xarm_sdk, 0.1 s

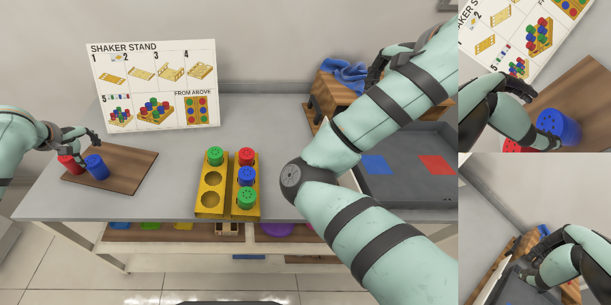R 513 -290 1133, 14 -1 -99, 99 -5 14, 12, tips 13 27 104, 17 52 106, 3 52 105. L 518 385 929, 0 -1 -100, -100 6 0, 63, tips 13 -1 105, 17 -77 105, 4 -77 105. Base. Head 0 42. Camera 140 2 1368, 65 0 -76, 0 -100 0
right.set_servo_cartesian([513.5, -290.2, 1133.1, 172.2, 0.3, 86.8])
right.set_gripper_position(131)
right.move_thumb(13.0, 26.8, 104.2)
right.move_index(17.4, 52.1, 105.6)
right.move_middle(3.2, 51.6, 105.2)
left.set_servo_cartesian([517.8, 385.0, 929.4, -179.8, -0.4, -93.6])
left.set_gripper_position(666)
left.move_thumb(13.2, -1.2, 104.6)
left.move_index(17.3, -77.0, 105.5)
left.move_middle(3.6, -76.9, 105.4)
base.move(0.0, 0.0, 0.0)
head.move(-0.1, 42.0)

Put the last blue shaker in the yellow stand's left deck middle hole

right.set_servo_cartesian([513.3, -290.6, 1132.9, 172.2, 0.3, 86.8])
right.set_gripper_position(134)
right.move_thumb(13.0, 26.2, 104.0)
right.move_index(17.4, 52.1, 104.8)
right.move_middle(3.1, 52.1, 105.1)
left.set_servo_cartesian([517.1, 389.4, 926.7, -179.9, -0.1, -93.5])
left.set_gripper_position(667)
left.move_thumb(13.2, -1.3, 104.6)
left.move_index(17.3, -77.1, 105.5)
left.move_middle(3.7, -77.7, 105.4)
base.move(-0.1, 0.1, 0.0)
